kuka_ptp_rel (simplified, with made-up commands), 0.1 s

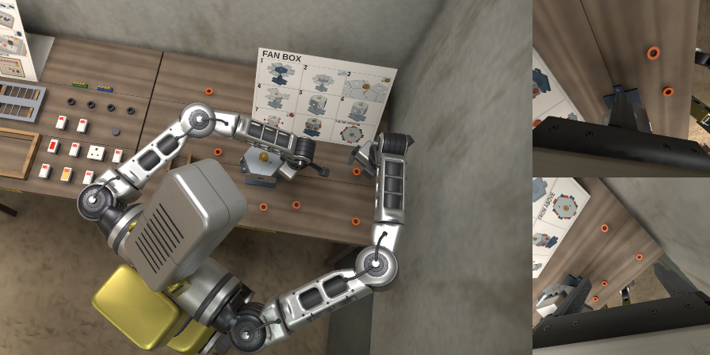R joints 110 31 -112 64 -70 88 35, 561 -233 241, 0 0 -100, -9 -100 0, 110. L joints 96 -4 -114 64 -76 76 -26, 482 -35 99, 0 11 -99, -100 2 0, 0. Torso joints 438. Base. Camera 54 -214 1353, 28 17 -95, 61 -79 4

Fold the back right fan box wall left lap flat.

R: PTP_REL {A1 0.12, A2 -0.02, A3 0.00, A4 0.22, A5 -0.02, A6 0.03, A7 0.23}
L: PTP_REL {A1 0.41, A2 1.48, A3 -0.15, A4 2.21, A5 -0.33, A6 -0.47, A7 0.64}
